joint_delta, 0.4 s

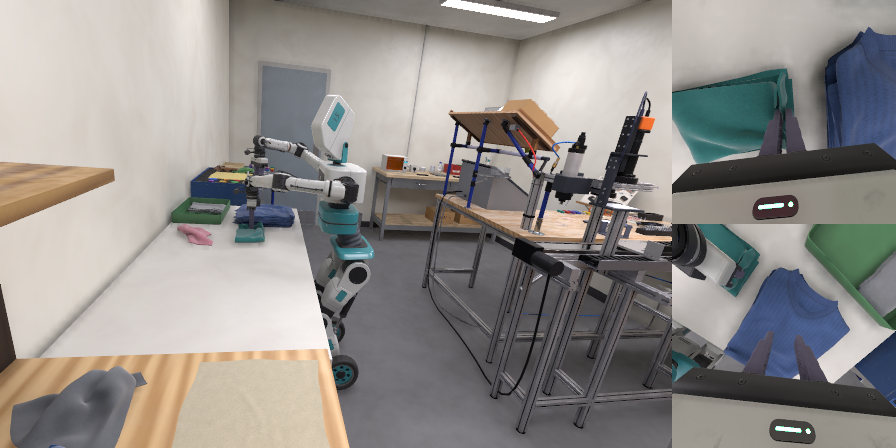R joints 122 52 -107 91 -71 99 7, 474 -312 1051, 0 0 -100, 50 -86 0, 40. L joints 93 -11 -104 55 103 -75 -116, 499 -116 856, 0 -9 -100, 1 -100 9, 7. Torso joints 330. Base. Camera 392 1734 1455, -19 -94 -29, -98 17 9

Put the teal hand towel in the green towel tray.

L500500500500500500500523 B500500500
